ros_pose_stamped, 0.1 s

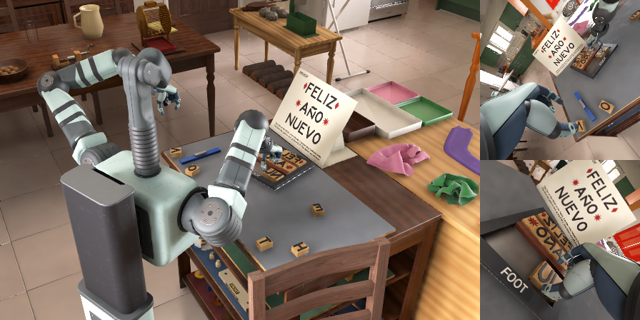R 622 2 69, 2 1 -100, 99 -12 1, 31, tips 12 9 104, 12 68 105, 6 37 56, -9 35 50. L 433 299 277, 0 0 -100, -97 26 0, 28, tips 13 -11 104, 13 -67 105, 5 -36 62, -8 -34 55. Base. Camera -661 -837 1108, 66 50 -55, 61 -79 0
right_pose: {position: {x: 0.6224, y: 0.0021, z: 0.0692}, orientation: {x: 0.749, y: 0.662, z: 0.007, w: 0.003}}
right_gripper: {position: 0.0307}
right_thumb: {thumb_x: 0.0124, thumb_y: 0.0090, thumb_z: 0.1044}
right_index: {index_x: 0.0125, index_y: 0.0677, index_z: 0.1055}
right_middle: {middle_x: 0.0057, middle_y: 0.0369, middle_z: 0.0561}
right_ring: {ring_x: -0.0090, ring_y: 0.0349, ring_z: 0.0496}
left_pose: {position: {x: 0.4328, y: 0.2993, z: 0.2768}, orientation: {x: 0.609, y: -0.793, z: 0.001, w: 0.003}}
left_gripper: {position: 0.0276}
left_thumb: {thumb_x: 0.0127, thumb_y: -0.0114, thumb_z: 0.1044}
left_index: {index_x: 0.0127, index_y: -0.0671, index_z: 0.1053}
left_middle: {middle_x: 0.0054, middle_y: -0.0361, middle_z: 0.0622}
left_ring: {ring_x: -0.0085, ring_y: -0.0338, ring_z: 0.0551}
base: {forward: 0.0000, left: 0.0000, turn_left: 0.000}

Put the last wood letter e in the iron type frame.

right_pose: {position: {x: 0.6153, y: -0.0247, z: 0.0873}, orientation: {x: 0.710, y: 0.704, z: 0.007, w: 0.003}}
right_gripper: {position: 0.0306}
right_thumb: {thumb_x: 0.0124, thumb_y: 0.0094, thumb_z: 0.1044}
right_index: {index_x: 0.0125, index_y: 0.0689, index_z: 0.1055}
right_middle: {middle_x: 0.0057, middle_y: 0.0369, middle_z: 0.0610}
right_ring: {ring_x: -0.0080, ring_y: 0.0339, ring_z: 0.0540}
left_pose: {position: {x: 0.4329, y: 0.2992, z: 0.2768}, orientation: {x: 0.609, y: -0.793, z: 0.001, w: 0.003}}
left_gripper: {position: 0.0274}
left_thumb: {thumb_x: 0.0129, thumb_y: -0.0116, thumb_z: 0.1044}
left_index: {index_x: 0.0122, index_y: -0.0669, index_z: 0.1053}
left_middle: {middle_x: 0.0055, middle_y: -0.0362, middle_z: 0.0618}
left_ring: {ring_x: -0.0085, ring_y: -0.0339, ring_z: 0.0546}
